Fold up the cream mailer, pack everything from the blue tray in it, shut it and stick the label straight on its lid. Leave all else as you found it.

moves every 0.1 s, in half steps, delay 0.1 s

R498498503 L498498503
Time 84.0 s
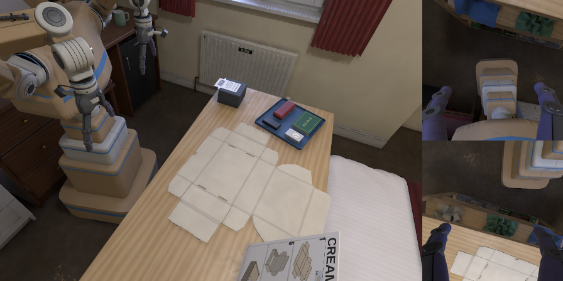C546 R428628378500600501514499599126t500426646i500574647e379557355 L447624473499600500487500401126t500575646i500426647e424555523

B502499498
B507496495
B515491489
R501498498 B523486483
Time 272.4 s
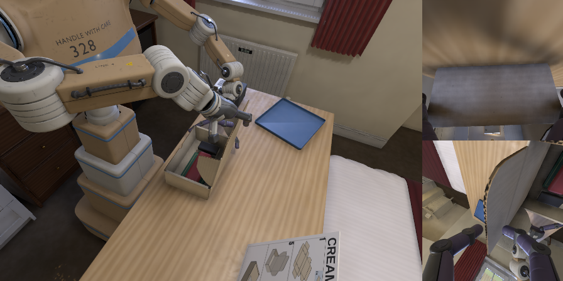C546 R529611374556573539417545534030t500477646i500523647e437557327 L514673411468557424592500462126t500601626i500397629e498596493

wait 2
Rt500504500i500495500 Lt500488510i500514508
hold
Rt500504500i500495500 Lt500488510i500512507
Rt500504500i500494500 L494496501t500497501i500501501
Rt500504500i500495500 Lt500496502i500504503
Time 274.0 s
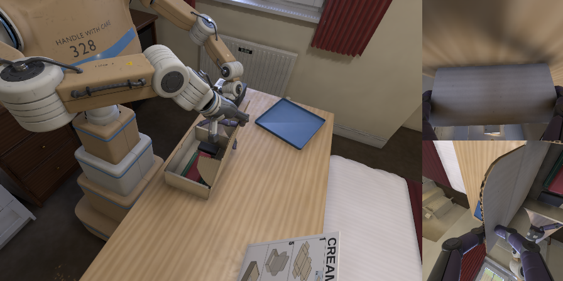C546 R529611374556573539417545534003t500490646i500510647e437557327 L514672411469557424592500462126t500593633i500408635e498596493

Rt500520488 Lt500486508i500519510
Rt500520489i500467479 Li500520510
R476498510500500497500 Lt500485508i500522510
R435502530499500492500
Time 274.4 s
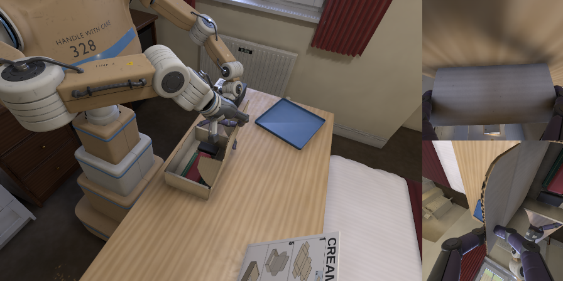C546 R528611374555574539417544534000t500492645i500509646e437557326 L514672411469557424592500462126t500592634i500409636e498596493

R422506533496500488500 Lt500482509i500525510
R452510520495500487500 Li500526511
R483518507493500485500 Lt500482509i500526510
R487524505491500481500 Lt500481509i500527510
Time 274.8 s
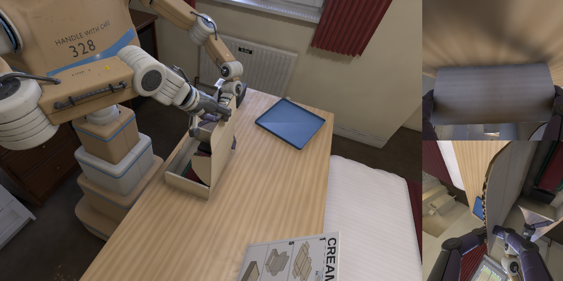C546 R518612379562570537421552533000t500492645i500506645e431561318 L514672411469557424593500462126t500590635i500412637e498596493

R484532506488500475500i500471482 Li500528511
R485538504488500472500e478540482 Lt500480510i500529511
R490544503486500471500t500523488e481548489 Lt500479510i500531511
R493550503485500470500
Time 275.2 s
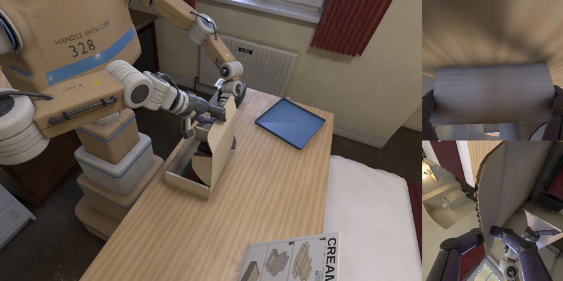C546 R516614380574559532433568529000t500488646i500501643e426568315 L514672411469557424593500462126t500589635i500413637e499596493

R497556500485500470500
R505556496485500470500
R513554495485500470500
R520556492488500469500t500523488i500473481
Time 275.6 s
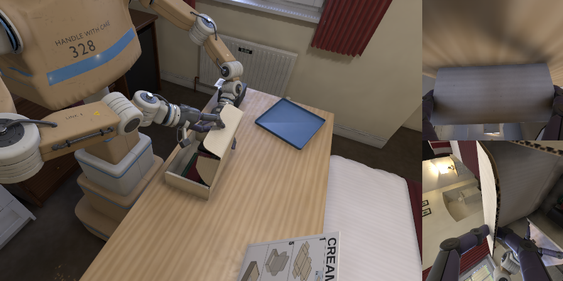C546 R517623379586544527450584521000t500489645i500503645e422581315 L514672411469557424593500462126t500589636i500413637e499596493

R525556488488500472500
R530558485487500474500
R523550489491500481500
R506536495495502494500
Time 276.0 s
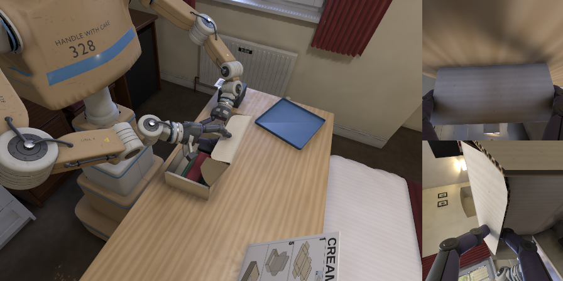C546 R525631376593526524470594514000t500488645i500504646e422592321 L514672411469557424593500462126t500589636i500413637e499596493

hold
hold
hold
Rt500513495i500485492
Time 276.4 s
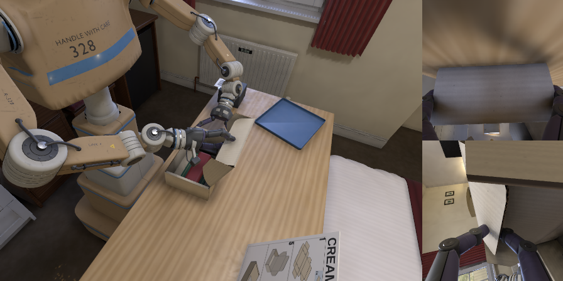C546 R526632375595523523473596513000t500488646i500504646e423593322 L514672411469557424593500462126t500589636i500413637e499596493

Rt500501500i500501500
Rt500498500i500502500
Rt500498499i500504499
Rt500493499i500514500
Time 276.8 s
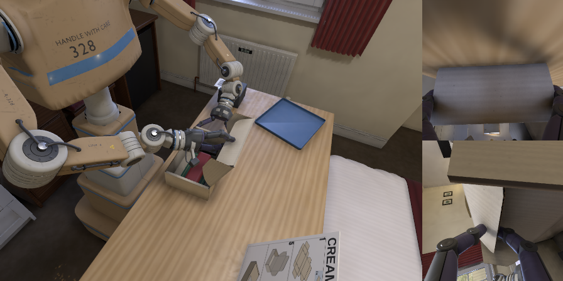C546 R525634376594525523471595512009t500481647i500506646e422594322 L514672411469557424593500462126t500589636i500413637e499596493

Rt500485499i500524500 Li500532511
Rt500484499i500519501
R498500499500500500500t500487498
R498498499
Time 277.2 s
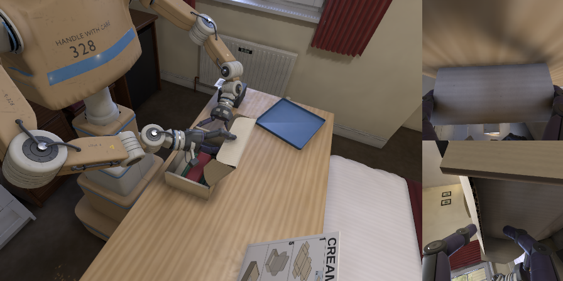C546 R525634376594526523471595512047t500463646i500527647e422594322 L514672411469557424593500462126t500589636i500413637e499596493

hold
Rt500502500
Rt500505501
Rt500506501
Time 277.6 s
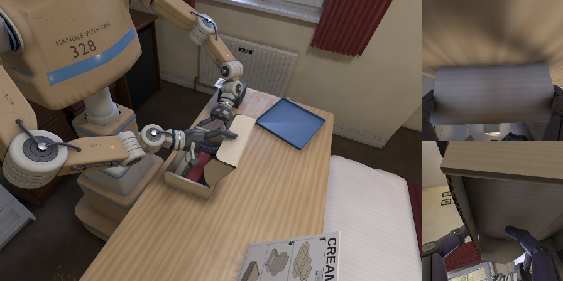C546 R525634376594526523471595512051t500460645i500527647e422594322 L514672411469557424593500462126t500589636i500413637e499596493

Rt500507501
Rt500508501
Rt500508500
Rt500508500
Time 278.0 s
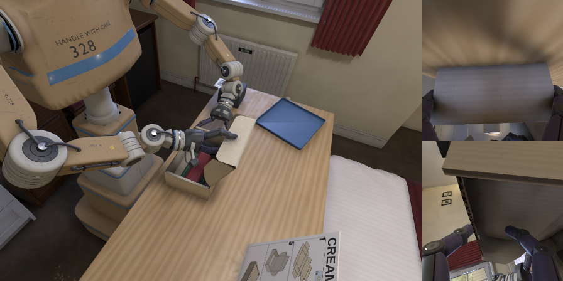C546 R525634376594526523471595512046t500465646i500527647e422594322 L514672411469557424593500462126t500589636i500413637e499596493

hold
Rt500506499
hold
R479480509505500513500
